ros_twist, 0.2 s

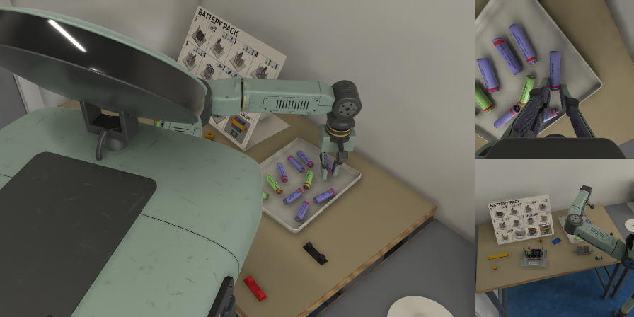R 750 -221 41, 8 3 -100, 37 -93 0, 17. Base. Camera -229 -298 925, 70 25 -67, 33 -94 0

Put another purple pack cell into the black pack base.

twist: {linear: {x: 0.005, y: 0.000, z: 0.092}, angular: {x: 0.00, y: 0.00, z: 0.00}}
gripper: {position: 0.000}
cmd_vel: {linear: {x: 0.000, y: 0.000}, angular: {z: 0.00}}
